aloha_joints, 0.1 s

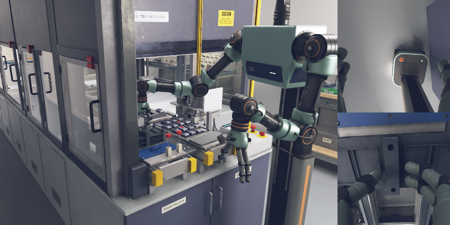R joints 27 27 68 24 -98 -25, 540 -449 260, 0 0 -100, 97 26 0, 33, tips 0 -26 145, 12 24 147, -12 24 147. L joints 2 -3 120 -3 -114 89, 427 230 310, 13 1 -99, 2 -100 0, 126, tips 0 75 145, 12 -74 147, -12 -74 147. Torso joints 931. Base. Camera 999 998 798, -38 -88 -29, -92 39 0
[0.034, -0.044, 2.096, -0.053, -1.997, 1.560, 1.00, 0.000, 0.075, 0.145, 0.012, -0.074, 0.147, -0.012, -0.074, 0.147, 0.478, 0.468, 1.195, 0.412, -1.710, -0.433, 0.26, 0.000, -0.026, 0.145, 0.012, 0.024, 0.147, -0.012, 0.024, 0.147, 0.931, 0.000, 0.000, 0.000]

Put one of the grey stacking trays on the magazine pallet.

[0.035, -0.042, 2.094, -0.052, -1.996, 1.561, 1.00, 0.000, 0.075, 0.145, 0.012, -0.074, 0.147, -0.012, -0.074, 0.147, 0.466, 0.458, 1.155, 0.403, -1.659, -0.445, 0.26, 0.000, -0.026, 0.145, 0.012, 0.025, 0.146, -0.012, 0.025, 0.146, 0.931, 0.000, 0.000, 0.000]
